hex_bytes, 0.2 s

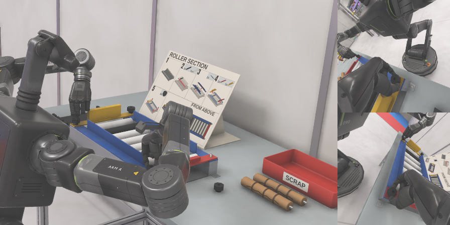R -13 699 1474, 0 100 -1, -50 1 87, 12, tips 9 27 123, 17 65 125, 6 43 67, -10 40 60, -21 39 54. L -298 700 1846, 0 100 -1, -1 1 100, 14, tips 15 -26 124, 15 -66 125, 7 -45 62, -10 -43 56, -22 -42 51. Base. Camera 1598, 2 33 94, 100 -6 0

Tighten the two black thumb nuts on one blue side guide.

7FE7FF7FB7EA7FFBC0FF681A7F98098008008008008017ED8018057ED7FE8087F4800800800800800800FEA800800800800800800800800800800800800800800800800800800
